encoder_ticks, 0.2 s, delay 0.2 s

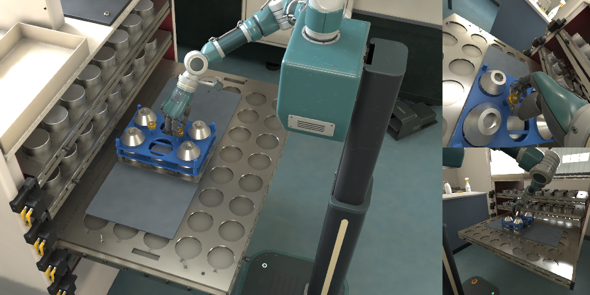R joints 36 55 -68 93 91 -38 -52, 454 -155 143, 1 4 -100, 34 94 4, 19, tips 14 31 124, 24 65 125, 6 63 125, -10 41 61, -21 40 55. Torso joints 814. Base. Camera -23 999 1394, 19 -66 -73, -96 -29 1
2457,2674,1271,3110,3084,1617,1456,19,14,31,124,24,65,125,6,63,125,-10,41,61,-21,40,55,814,0,0,2048

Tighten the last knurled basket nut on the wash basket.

2221,2645,1494,3249,2513,1627,2134,4,18,47,119,23,56,122,6,57,123,-10,42,57,-21,41,52,812,0,0,2048
